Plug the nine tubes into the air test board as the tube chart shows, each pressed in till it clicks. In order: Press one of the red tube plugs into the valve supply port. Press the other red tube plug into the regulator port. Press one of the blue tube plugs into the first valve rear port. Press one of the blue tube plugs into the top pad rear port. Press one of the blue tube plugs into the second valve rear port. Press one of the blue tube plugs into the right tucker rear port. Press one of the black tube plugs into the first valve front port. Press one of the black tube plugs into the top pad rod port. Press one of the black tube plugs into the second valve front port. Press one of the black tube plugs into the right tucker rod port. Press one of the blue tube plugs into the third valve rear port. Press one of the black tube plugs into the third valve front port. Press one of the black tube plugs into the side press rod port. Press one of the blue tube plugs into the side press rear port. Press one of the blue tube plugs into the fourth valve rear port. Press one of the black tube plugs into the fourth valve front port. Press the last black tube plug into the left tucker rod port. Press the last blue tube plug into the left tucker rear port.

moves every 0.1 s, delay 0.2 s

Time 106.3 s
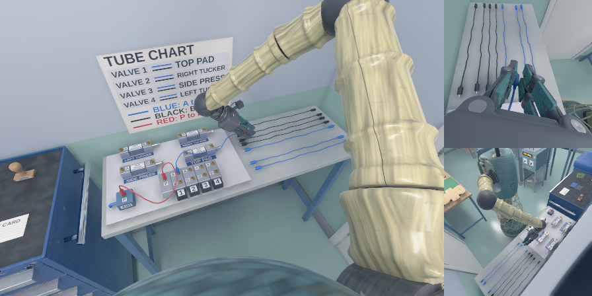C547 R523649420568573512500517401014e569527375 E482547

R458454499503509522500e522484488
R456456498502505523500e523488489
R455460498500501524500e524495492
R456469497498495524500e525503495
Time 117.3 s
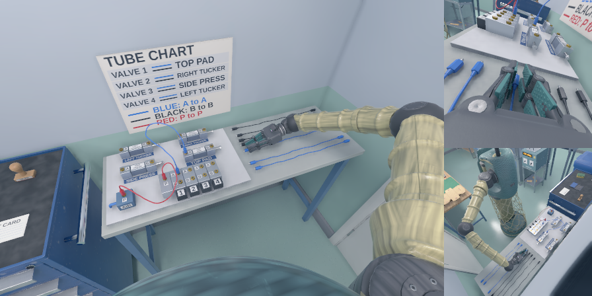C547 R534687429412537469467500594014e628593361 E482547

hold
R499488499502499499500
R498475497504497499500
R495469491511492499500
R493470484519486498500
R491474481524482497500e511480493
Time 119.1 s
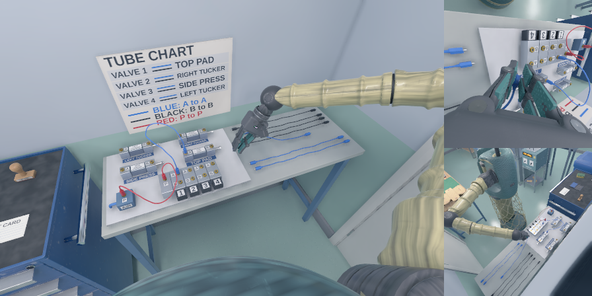C547 R514658401454588486411453498014e638562352 E482547

R458503475518496485500e441464531
R459504477516496486500e436467530
R460503478515497487500e432473528
R462504480515497488500e431480525
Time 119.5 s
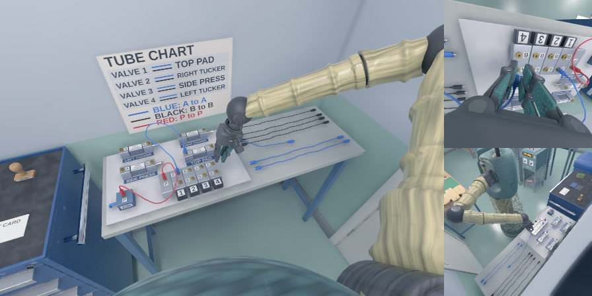C547 R496658390474596508405476481014e618547364 E482547

R464504483514496490500e433486521
R468506490511496494500e445494515
R472507498509495497500e458500511
R479507504506495499500e474505508
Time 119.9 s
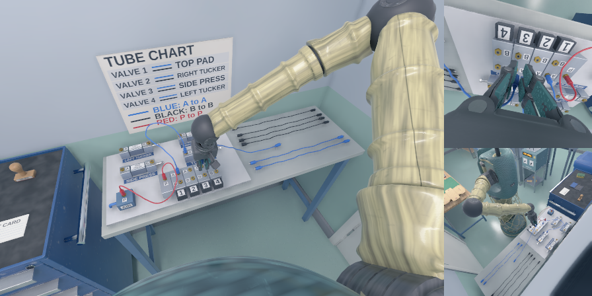C547 R478661382489595529404498472014e583537376 E482547

R485506506504496500500e484504505
R490505504502498501500e492504503
R493502502501498501500
R496500501501499501500
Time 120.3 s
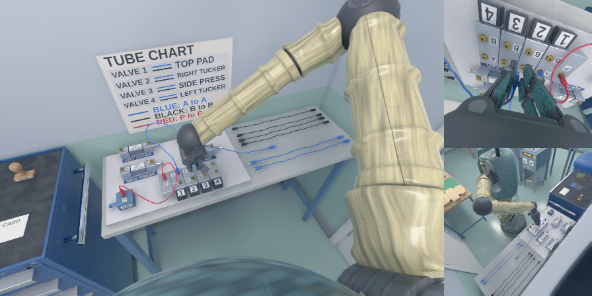C547 R471663383488593534406500466014e575538378 E482547

hold
hold
hold
R500500500
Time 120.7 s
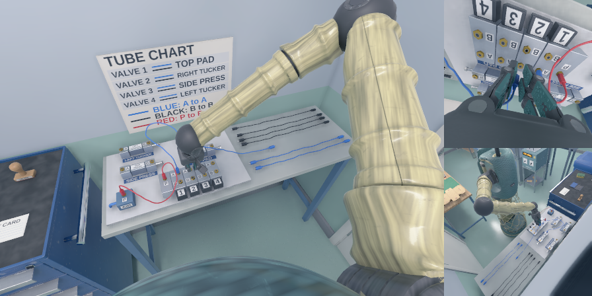C547 R470663384487593535406500466014e573539379 E482547

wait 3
R498507499
R496514498
R496516498
R497513499
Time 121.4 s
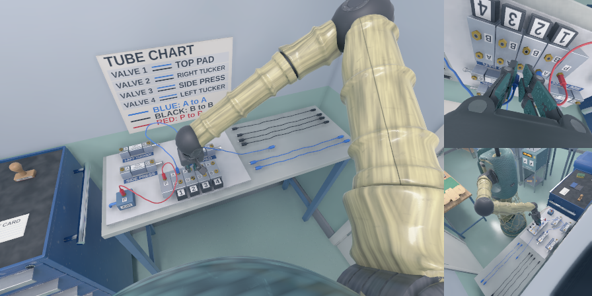C547 R469666384487593535406500466014e573539379 E482547

R499511498
R500510499
R500512499
R500514499
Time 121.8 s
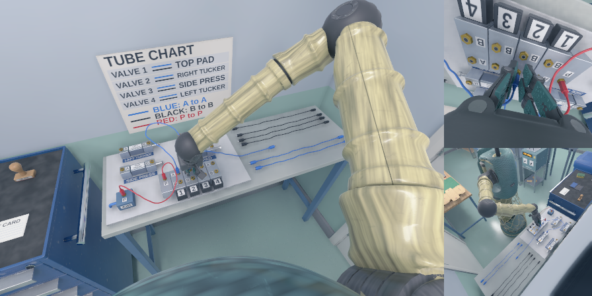C547 R468671384487592536406500466014e570544381 E482547

hold
hold
hold
R500508500
